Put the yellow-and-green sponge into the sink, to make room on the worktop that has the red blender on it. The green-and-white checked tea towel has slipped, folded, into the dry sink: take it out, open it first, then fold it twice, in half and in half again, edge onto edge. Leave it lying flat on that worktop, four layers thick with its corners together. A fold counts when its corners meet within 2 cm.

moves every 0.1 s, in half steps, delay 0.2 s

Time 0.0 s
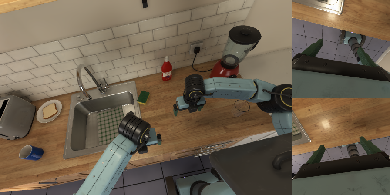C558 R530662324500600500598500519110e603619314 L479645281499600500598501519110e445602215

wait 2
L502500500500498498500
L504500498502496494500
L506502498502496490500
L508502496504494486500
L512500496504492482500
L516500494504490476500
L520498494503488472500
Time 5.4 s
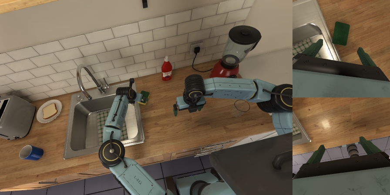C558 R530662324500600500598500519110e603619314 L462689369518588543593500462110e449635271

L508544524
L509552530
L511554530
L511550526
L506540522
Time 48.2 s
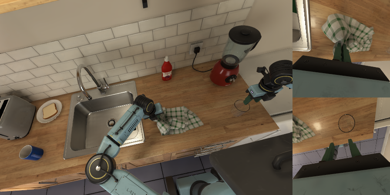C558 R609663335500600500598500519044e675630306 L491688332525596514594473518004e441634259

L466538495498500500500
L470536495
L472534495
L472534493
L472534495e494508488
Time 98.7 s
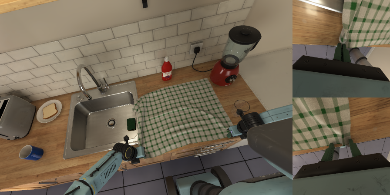C558 R599712306500600500598500519046e667626309 L468711282531595506593469518003e430611225

L498500498502500488500
R502500498 L498498498502500488500
L500498498502498486500
R500502498 L498498498502498488500
L498498498504500488500
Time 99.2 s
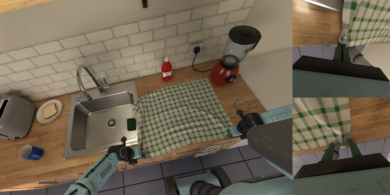C558 R599713306500600500598500519046e667627309 L467710281541591508589458517003e430611223

L498498498504500488500
R502500500 L498498498502500488500
L498498500502500488500
R502502498 L500498500502500488500
hold
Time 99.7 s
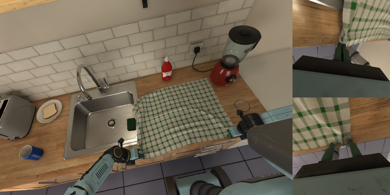C558 R600713306500600500598500519046e667627309 L467710281552585510583447516003e430611222

hold
hold
R500498500 L500498500500500500540
R498496500 L500498500500500500540
R498494500 L500496500500500500540
R500494500 L500494500500500500528
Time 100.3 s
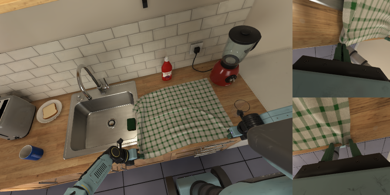C558 R600713306500600500598500519046e668627309 L467710281555583511581444516004e430612222

R502494502 L500492500
R500490500 L498490500
R500480500 L488482498
R500470500 L478472496
R498464500 L474466499
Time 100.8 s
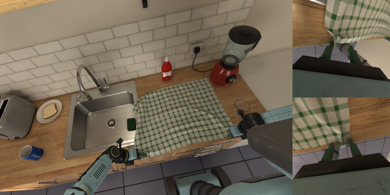C558 R600711306500600500598500519046e668626309 L466708281555583511581444516046e430611221

R494460500 L476466504
R488458502 L480464516502500506500
R482454504 L487462526502498512500
R474444507 L489452544504498518500
R466434509 L491440558504498520500
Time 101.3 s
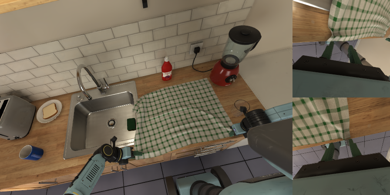C558 R598701306500600500598500519046e669621310 L460699282554584511582445516046e430608216

R460428511 L491434566504496522500
R460426511e468456525 L489434568504496524500
R460424509e464458523 L489432570504496524500
R458424509e464460521 L489432570504496524500e499486544
R454428511 L491434572504496524500e499482552
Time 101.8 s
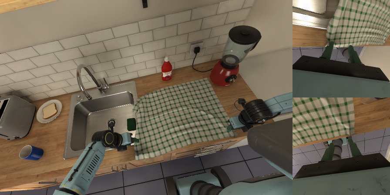C558 R589683308500600500598500519046e662613315 L458683297537591516590461517046e430606218

R450430513 L493436576506496524500e505480558
R446434511 L498440578508498522500e509478560
R442436509 L500444580508498518500
R440440509 L502448584510498516500
R436442511 L506450586510498514500
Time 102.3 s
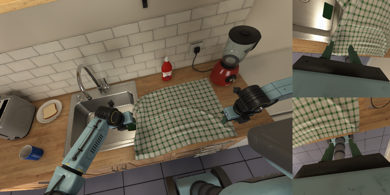C558 R576664311500600500598500519046e650602321 L456664317516596522596480518046e431601233

R434446511 L506452586510500516500
R432448511 L508452588510500516500
R436450511 L508454586510498514500e531474567
R442454509 L506456580510498514500e531474557
R454464507500500502500 L505464564508500512500e529480549
